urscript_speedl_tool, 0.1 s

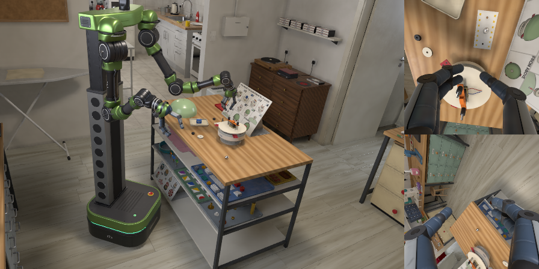R -75 766 1480, 56 78 -30, -75 62 22, 72, tips 0 -45 145, 12 44 147, -12 44 147. L 262 896 2134, -7 100 -2, 88 7 46, 29, tips 0 24 146, 12 -22 146, -12 -23 147. Base. Camera 1093, 4 47 88, 100 -9 0

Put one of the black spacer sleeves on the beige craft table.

speedl(in_tool([0.000, 0.000, 0.000, 0.00, 0.00, 0.00]), a=5) # right
rq_move(108) # right
set_thumb([0.000, 0.000, 0.000]) # right
set_index([0.000, 0.000, 0.000]) # right
set_middle([0.000, 0.000, 0.000]) # right
speedl(in_tool([-0.095, -0.036, 0.027, 0.00, 0.00, 0.00]), a=5) # left
rq_move(196) # left
set_thumb([0.000, 0.000, 0.000]) # left
set_index([0.000, 0.000, 0.000]) # left
set_middle([0.000, 0.000, 0.000]) # left
set_base([0.000, 0.000, 0.00])
